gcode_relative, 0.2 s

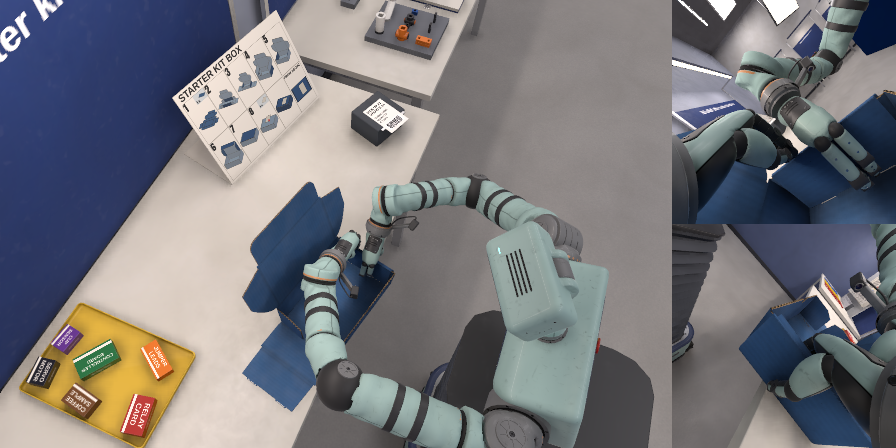R 483 -127 823, 1 4 -100, 7 100 4, 13, tips 13 27 105, 18 53 106, 4 52 105. L 534 -140 890, -3 -47 -88, 5 88 -47, 0, tips 11 -40 103, 18 -38 104, 3 -40 105. Base. Camera 321 509 2137, 19 -47 -86, -92 -38 0

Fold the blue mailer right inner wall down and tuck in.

T1 G91 G1 X0.0 Y0.0 Z0.0 A0.0 B0.0 C0.0 S10.0
T2 G91 G1 X-0.3 Y-0.2 Z-0.8 A0.0 B0.0 C0.0 S0.5
